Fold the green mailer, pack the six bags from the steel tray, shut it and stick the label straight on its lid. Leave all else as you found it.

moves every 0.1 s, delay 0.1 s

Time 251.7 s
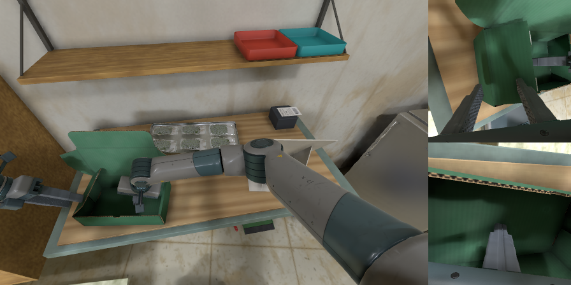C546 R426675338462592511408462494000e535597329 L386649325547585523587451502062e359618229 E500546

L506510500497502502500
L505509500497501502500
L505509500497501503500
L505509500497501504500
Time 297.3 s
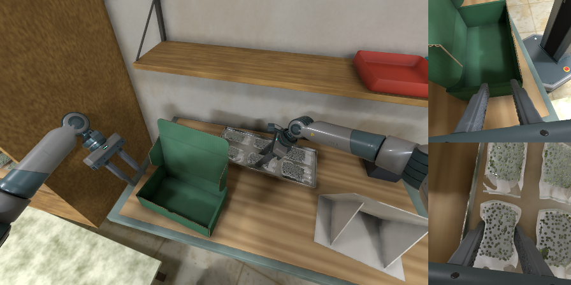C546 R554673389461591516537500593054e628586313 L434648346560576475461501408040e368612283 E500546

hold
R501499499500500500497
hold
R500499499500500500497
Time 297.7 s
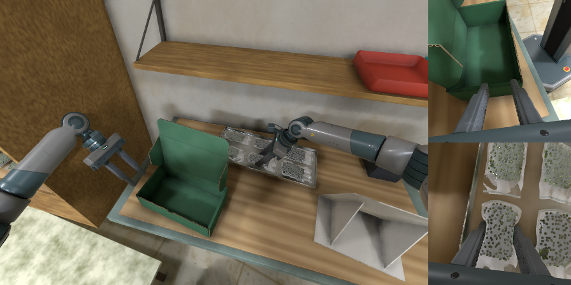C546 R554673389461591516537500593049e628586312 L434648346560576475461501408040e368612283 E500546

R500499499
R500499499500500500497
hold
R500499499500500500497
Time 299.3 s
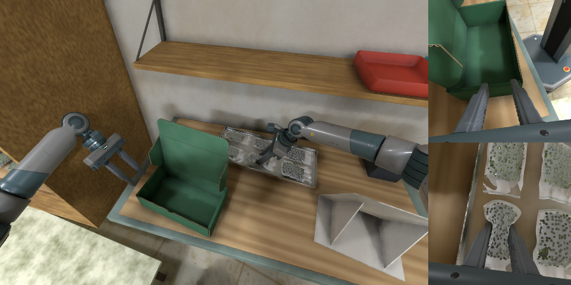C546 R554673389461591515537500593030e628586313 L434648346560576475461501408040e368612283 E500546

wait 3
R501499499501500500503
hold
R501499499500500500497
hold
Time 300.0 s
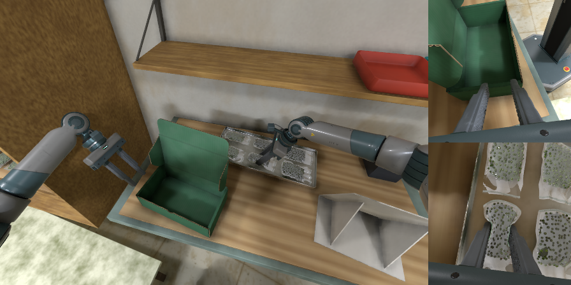C546 R554673389461591516537499593033e628586312 L434648346560576475461501408040e368612283 E500546

R500499499
hold
hold
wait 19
R500499499500500500497
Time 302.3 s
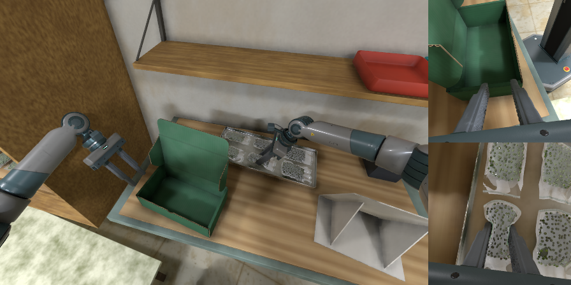C546 R554673389461591516537500593030e628586313 L434648346560576475461501408040e368612283 E500546

R500499499500500500509
R500499499500500500497
hold
hold
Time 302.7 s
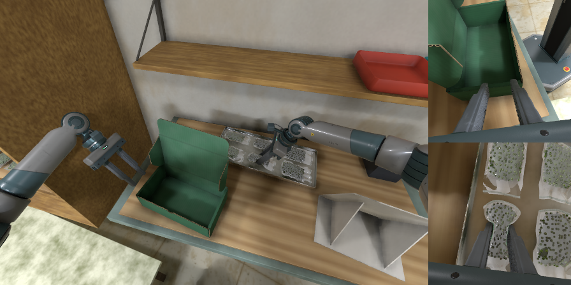C546 R554673389461591516537500593026e628586313 L434648346560576475461501408040e368612283 E500546

R500499499501500500497
hold
hold
R501499498500500500497
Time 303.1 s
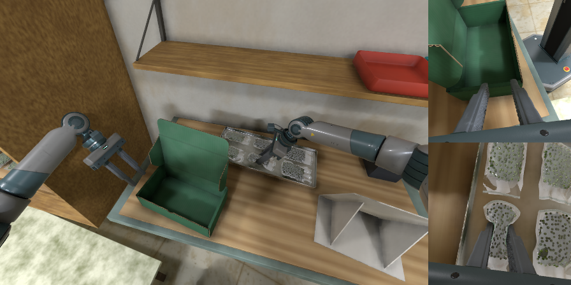C546 R554673389461591516537499593024e628586313 L434648346560576475461501408040e368612283 E500546

hold
hold
hold
R500499499500500500497
R500498499500500500511
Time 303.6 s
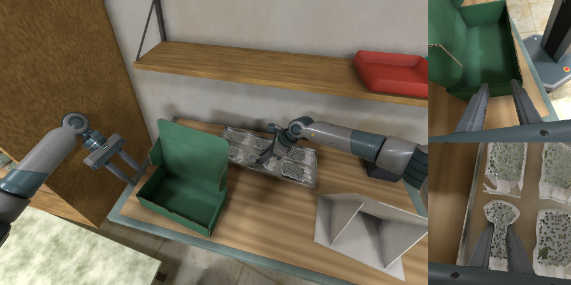C546 R554673389461591516537499593022e629586312 L434648346560576475461501408040e368612283 E500546

R500494498e499495503
R500489497500500500540
R501481495
R501475491500499500513
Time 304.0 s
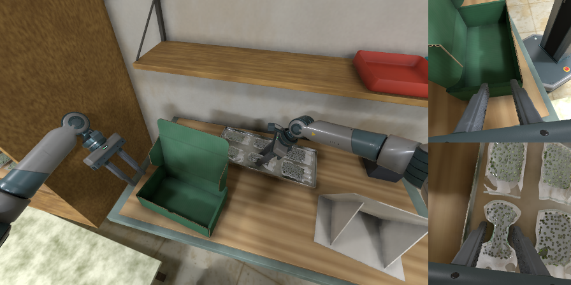C546 R554671389461591516537499593066e630584312 L434648346560576475461501408040e368612283 E500546

R499471484500498499500
R496471476501496497497
R492477466501494495500
R488481459501492493497
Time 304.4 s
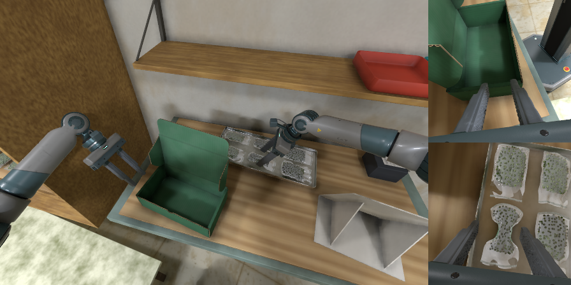C546 R554662383463591516535498594073e634579310 L434648346560576475461501408040e368612283 E500546

R486483453501490492500
R484482449501488492497
R483481447501486491500
R482481446501484491497e499486505
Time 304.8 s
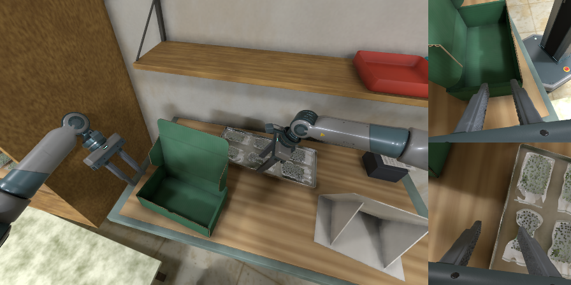C546 R549657368469594514523493597067e637575309 L434648346560576475461501408040e368612283 E500546

R481481448501483491500e494486509
R480482449501481491497e491487512
R479483450500481492500e488490514
R479484450500480492497e484491517
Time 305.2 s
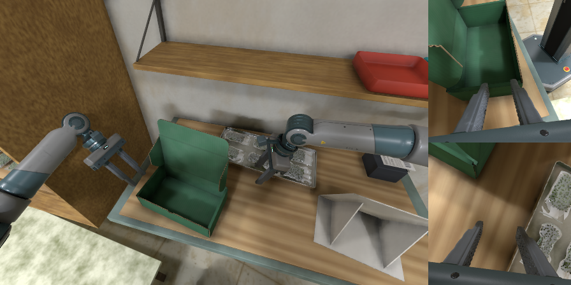C546 R543651351477597511503490599061e635571312 L434649346560576475461501408040e369612283 E500546

R479484450500480492500
R479485450500480492497
R480485450500480492500
R481485453500481492497
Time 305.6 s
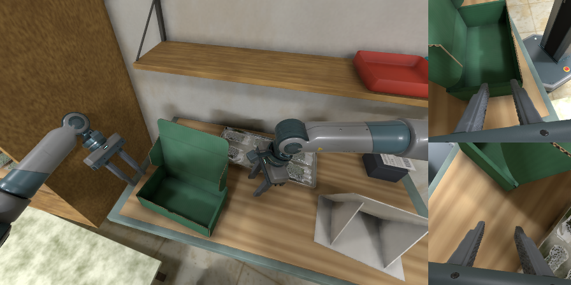C546 R537646337483598507482490598055e631569316 L434648346560576475461501408040e369612283 E500546

R484487460500484494500
R487490470500488495497
R493494481500493497500
R497497490499496498497
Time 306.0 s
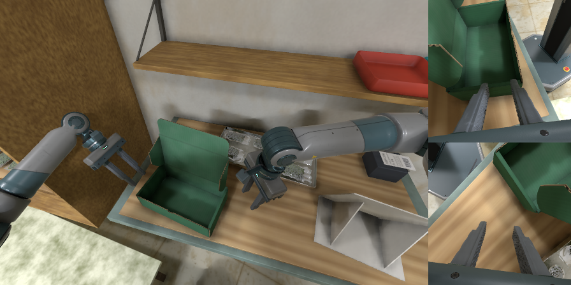C546 R531642323490599505462491592049e621567324 L434648346560576475461501408040e369612283 E500546

hold
R501499499500500500497
hold
R501499499500500501497
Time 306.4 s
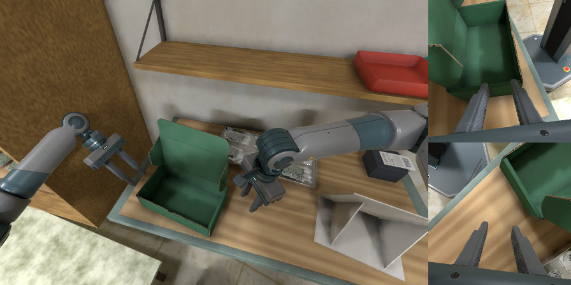C546 R530641321491600504460492591043e620566325 L434648346560576475461501408040e369612283 E500546

hold
R501500499500500500497
hold
R500500499500500500497
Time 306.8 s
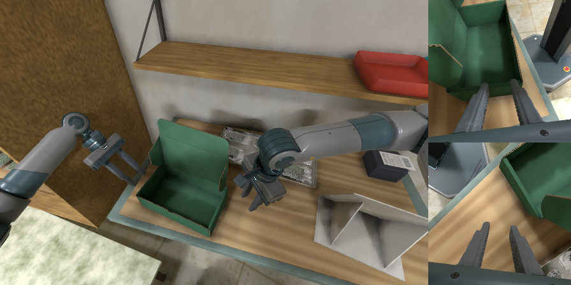C546 R530641321491599505460492591037e620567324 L434648346560576475461501408040e369612283 E500546

hold
R500499499500500500497
hold
R501499499500500500497
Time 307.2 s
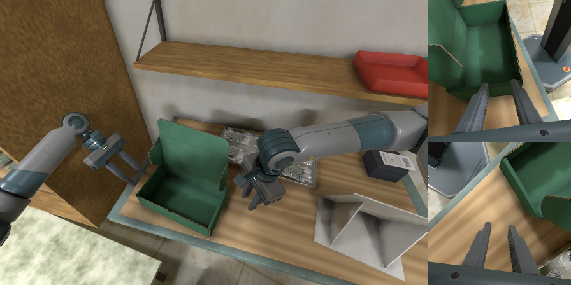C546 R530641321491599505460492591031e620567325 L434648346560576475461501408040e369612283 E500546

hold
R501499499500500500497
hold
R501499499500500500497
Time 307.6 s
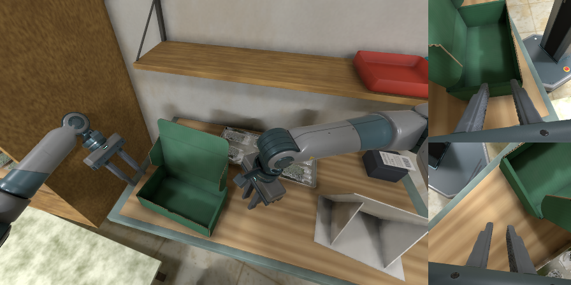C546 R530641321491599504460492591025e620567324 L434648346560576475461501408040e369612283 E500546

hold
R500499499500500500497
hold
R502500502500502501524
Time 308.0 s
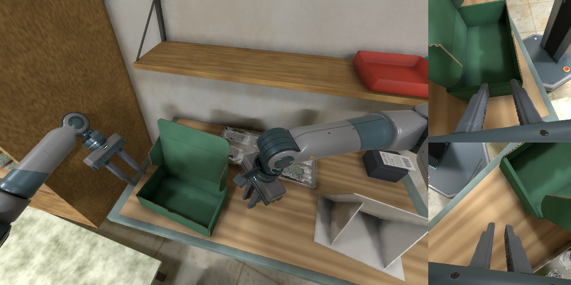C546 R530641321491599504460492591019e620566325 L434648346560576475461501408040e369612283 E500546

R506503509500505502500e510500493
R511506520500509504524e519501487
R516510532500514506500e525503482
R519513541499518508506
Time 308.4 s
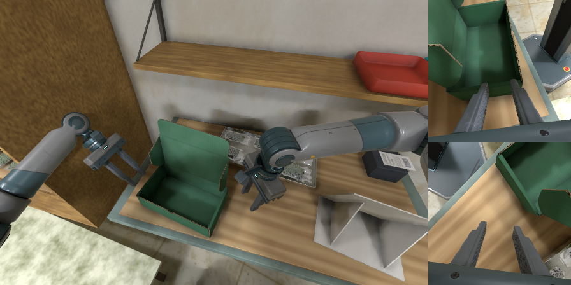C546 R532643326489599505466492594049e625567321 L434649346560576475461501408040e369612283 E500546

R520513546499520508500
R520513547500520509506
R520512547500520509500
R521514547500521509505
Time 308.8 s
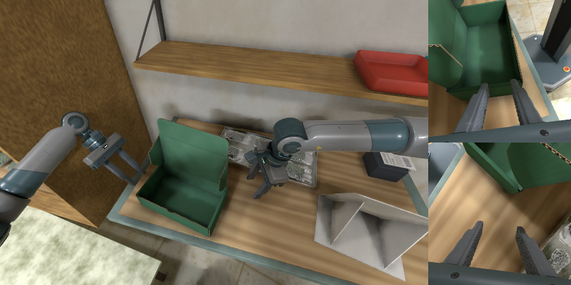C546 R537646339482598506486491599061e631569316 L434648346560576475461501408040e368612283 E500546

R522514550500521509500
R523517552499520508503e508509490
R523518554499518509500e504509493
R522518554499516508500
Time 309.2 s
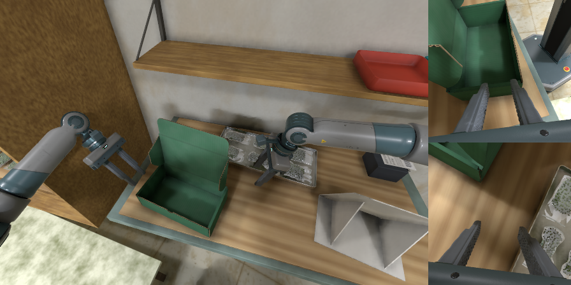C546 R545652358473596510513493599069e637573310 L434648346560576475461501408040e368612283 E500546

R521519554500515508500
R519519552500512508500
R517518549500510508500
R515517543500508507504
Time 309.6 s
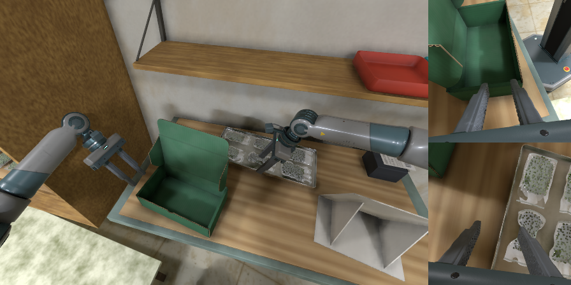C546 R552659376466593514529497596069e635578310 L434648346560576475461501408040e368612283 E500546

R511518536500507505500
R507521526500505504497
R502525516
R498526508
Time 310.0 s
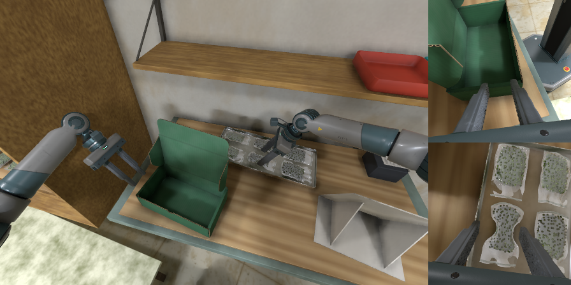C546 R555665387461591515536500593070e632581311 L434648346559576475461501408040e368612283 E500546

R497521502
R498514500
hold
hold
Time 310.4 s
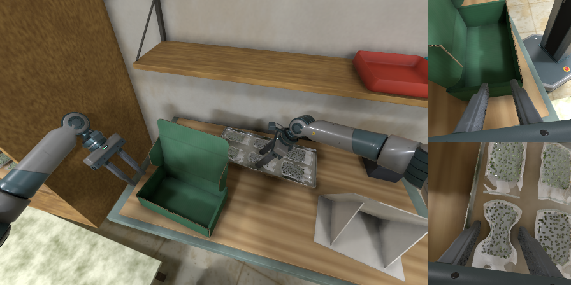C546 R555673389461591516537500593070e629586312 L434648346560576475461501408040e368612283 E500546

hold
R500499499500500500497
R500499499500500500496
R500499499500500500497
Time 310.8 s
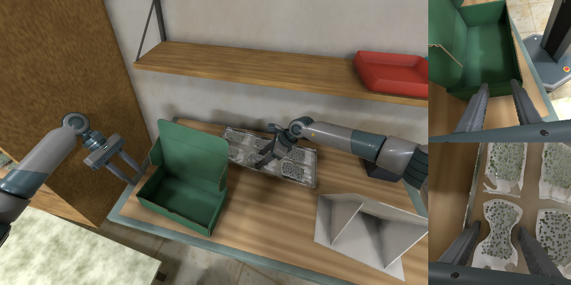C546 R555673389461591516537500593066e629586312 L434648346560576475461501408040e368612283 E500546

hold
R500499499500500500497
hold
R500499499500500500497
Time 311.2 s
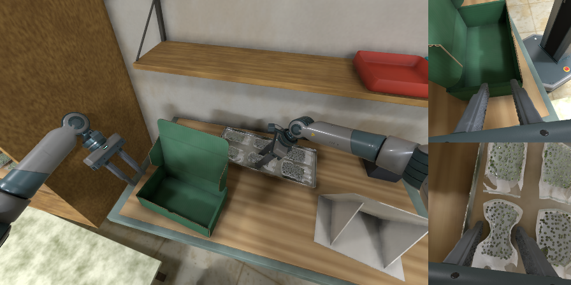C546 R554673389461591516537500593061e629586312 L434648346560576475461501408040e368612283 E500546

hold
R500499499500500500497
hold
R500499499500500500497
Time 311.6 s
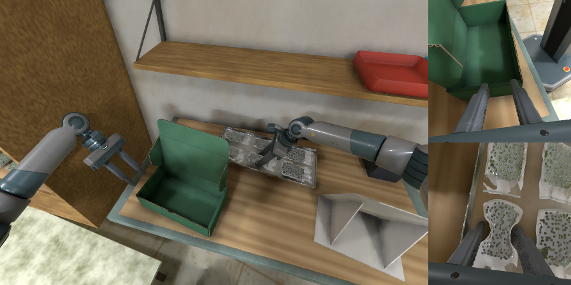C546 R554673389461591516537500593055e628586313 L434648346560576475461501408040e368612283 E500546

hold
R500499499500500500497
hold
R501499499500500500497
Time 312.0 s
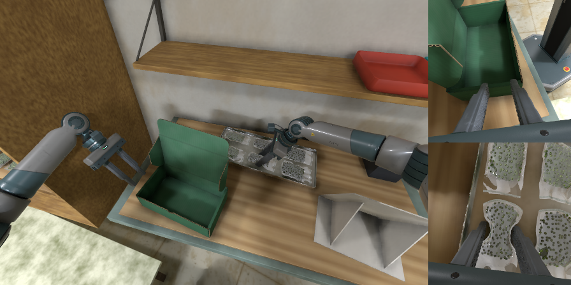C546 R554673389461591516537500593049e628586313 L434648346560576475461501408040e368612283 E500546

hold
R501499499501500500497
R500499499
R500499499500500500497
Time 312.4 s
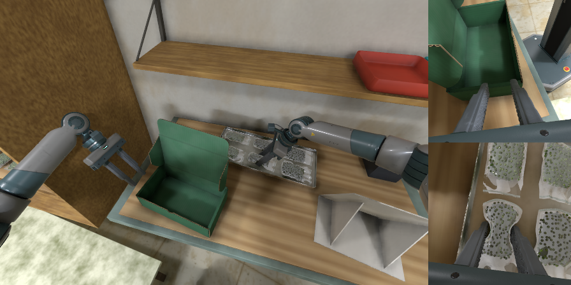C546 R555673389461591516537500593043e628586313 L434648346560576475461501408040e368612283 E500546

hold
R500498499500500500497
hold
R500499499500500500497
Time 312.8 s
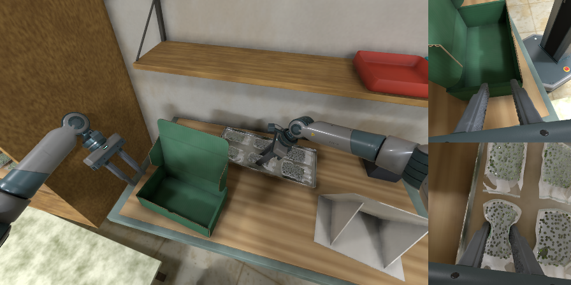C546 R554673389461591516537500593037e629586312 L434648346560576475461501408040e368612283 E500546

hold
R500499499500500500497
hold
R500499499500500500497
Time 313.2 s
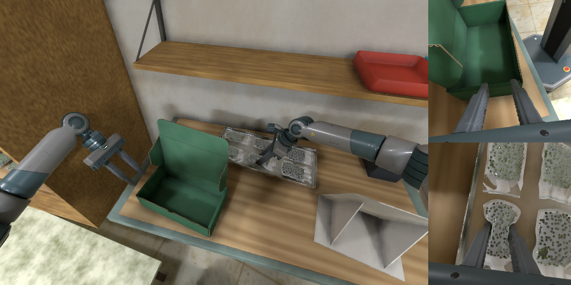C546 R554673389461591516537500593032e628586313 L434648346560576475461501408040e368612283 E500546

hold
R500499499500500500497
hold
R500499499500500500497
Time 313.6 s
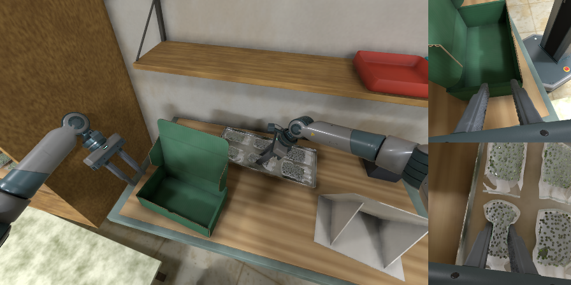C546 R554673389461591516537500593027e628586313 L434648346560576475461501408040e368612283 E500546

hold
R501499499500500500497
hold
R500499499501500500497
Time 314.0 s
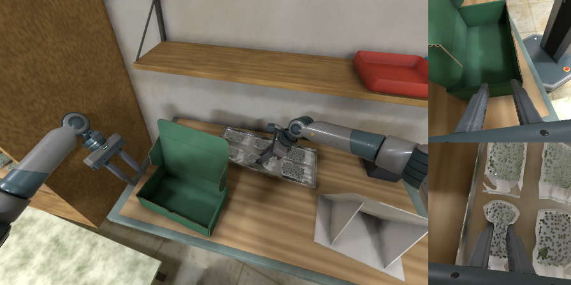C546 R554673389461591515537500593023e628586313 L434648346560576475461501408040e368612283 E500546

hold
R500499498
hold
hold
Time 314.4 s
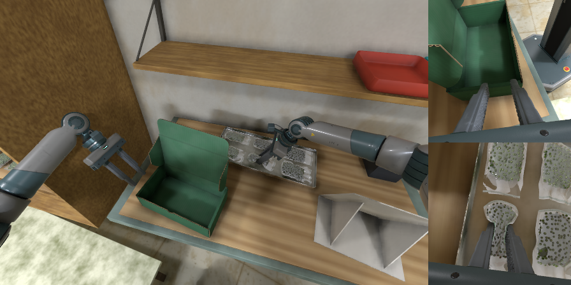C546 R554673389461591516537499593021e629586312 L434648346560576475461501408040e368612283 E500546

hold
R500499499500500500503
hold
R500499499500500500497
hold
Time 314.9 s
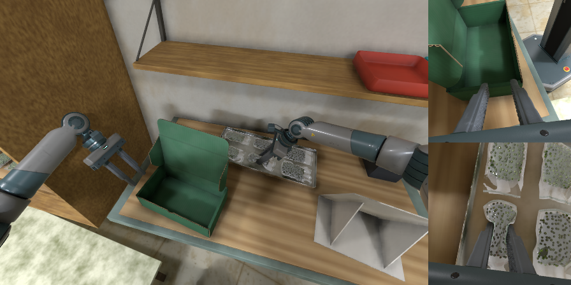C546 R554673389461591516537499593022e629586312 L434648346560576475461501408040e368612283 E500546

hold
R500494499
R501488498
R501477495
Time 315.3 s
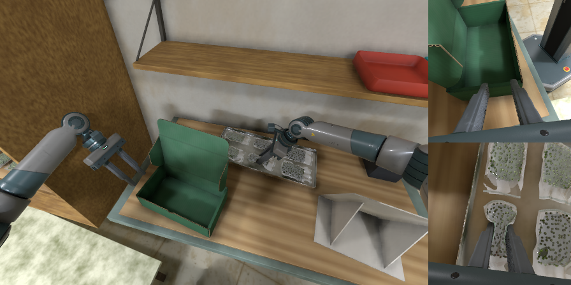C546 R554672389461591516537499593021e629586312 L434648346560576475461501408040e368612283 E500546

R500469490500499499500e509482499
R497468482500497498500e510480498
R494472473500495496500e510481498
R491478464500493495500
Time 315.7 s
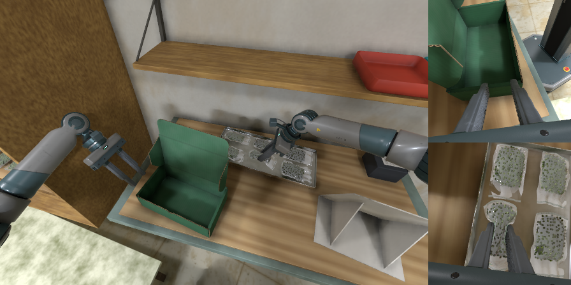C546 R554663384463591515535498594021e633580311 L434649346560576475461501408040e368612283 E500546

R487481458501492493500
R486482453501490492500
R483482450501488492500
R482483448501486492500
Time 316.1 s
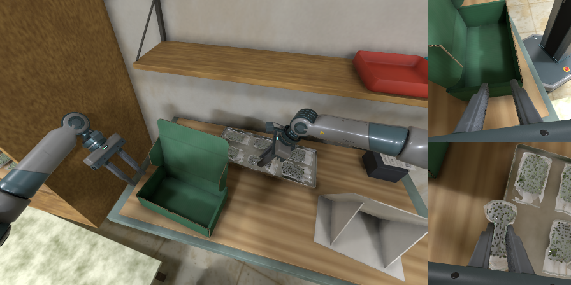C546 R550657372468594514526494596021e636576310 L434648346560576475461501408040e368612283 E500546

R481482448501485492500
R481482448501484492500e495488508
R481482448501482492500e492487511
R482482450501481492500
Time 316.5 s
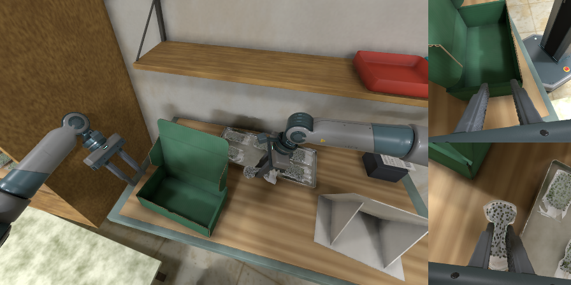C546 R543651353476596511506490599021e636571311 L434648346560576475461501408040e368612283 E500546

R482483451500481492500
R482484453500481492500
R482485453500480492500
R481485453500480492500
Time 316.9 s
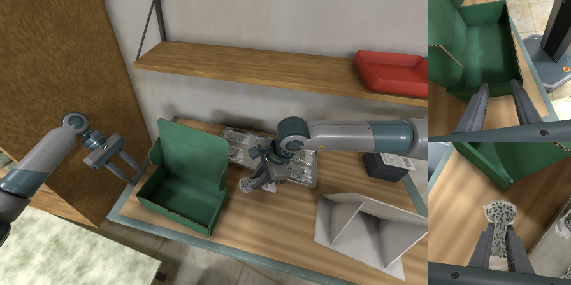C546 R537645337483598507483490598021e631568316 L434648346560576475461501408040e368612283 E500546

R481485454500481492500
R484487461500484493500e473492521
R488489469500487495500e477491517
R493494480
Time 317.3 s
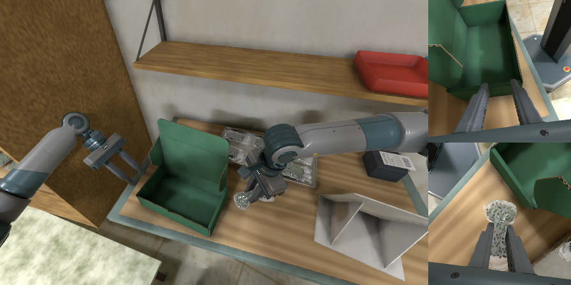C546 R532642325489599505465491593021e624567322 L434648346560576475461501408040e369612283 E500546

hold
hold
hold
hold
hold
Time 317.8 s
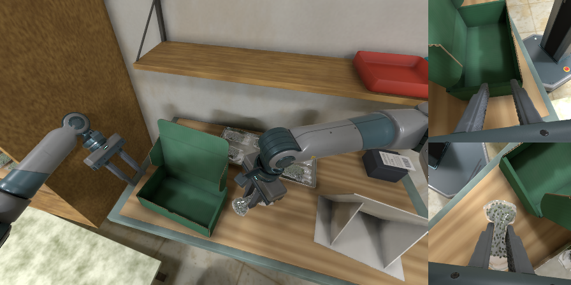C546 R530641322491599505460492591021e621565324 L434648346560576475461501408040e369612283 E500546

hold
hold
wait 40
R493498495501496499500
R485497491501492498500
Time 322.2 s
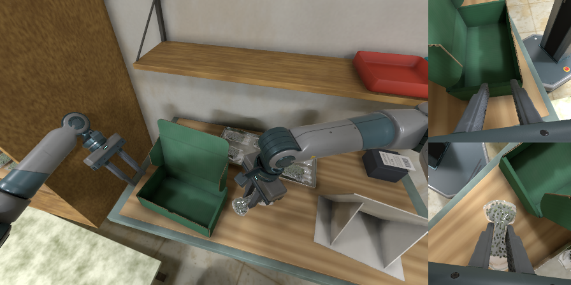C546 R530641321491599505459492591021e620565325 L434648346560576475461501408040e369612283 E500546

R472497485502487496500
R461497481502483496500
R455498478502480495500
R452498477502479495500e429497528
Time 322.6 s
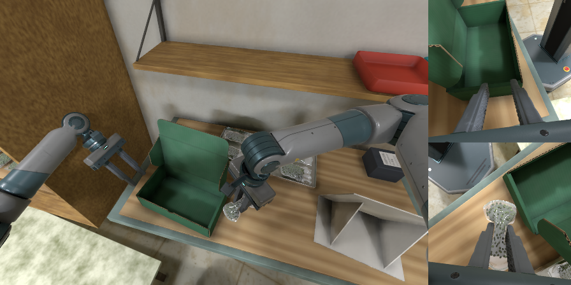C546 R521640317494600505446492584021e610565330 L434648346559576475461501408040e369612283 E500546

R451498479503479495500
R449497482503480495500
R448498492504481496500
R446498503504483497500
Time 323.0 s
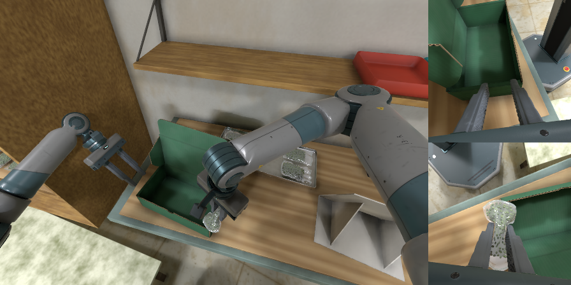C546 R504640311499600507427494568021e585565339 L434649346560576475461501408040e369612283 E500546

R447499516505486498500
R448499525505489499500
R450500532505491499500
R451500535505492500500
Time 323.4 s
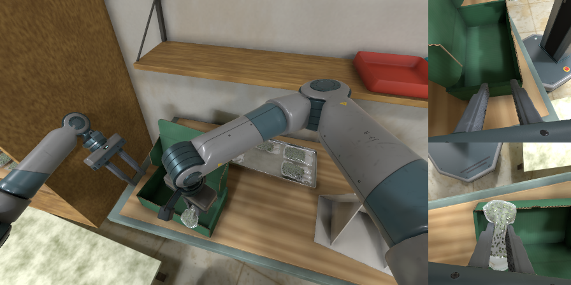C546 R484640318500599513416493554021e561562342 L434649346560576475461501408040e369612283 E500546

R451499535506493500500
R451499535506493500500
R451500535506493500500
R452503535506493500500
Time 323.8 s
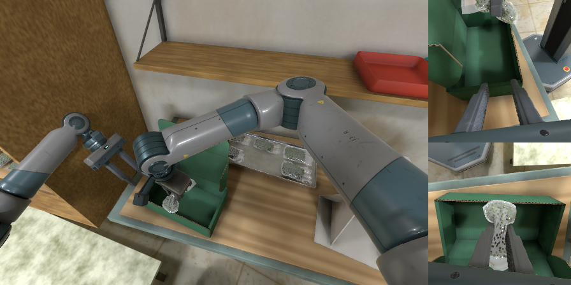C546 R467640329500598518412491547021e548561340 L434649346560576475461501408040e369612283 E500546

R457512533506493501500
R465523529505494501500
R479535522504496502500
R492544516504498502500
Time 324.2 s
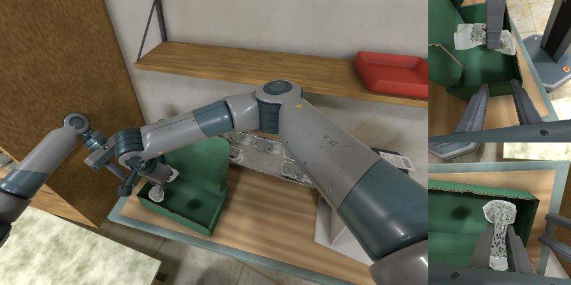C546 R456645339499597523409490541021e539562339 L435649346560576475461501408040e370612283 E500546

R501547511
R505546508
R507543507502500501500
R506540506
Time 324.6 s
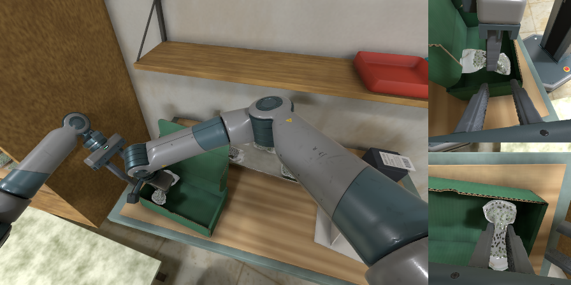C546 R455661343498597525409487539021e537571337 L435649346560576475461501408040e369612283 E500546

R505532505501500501500
R503522503
R502512501
R502505499500500500530
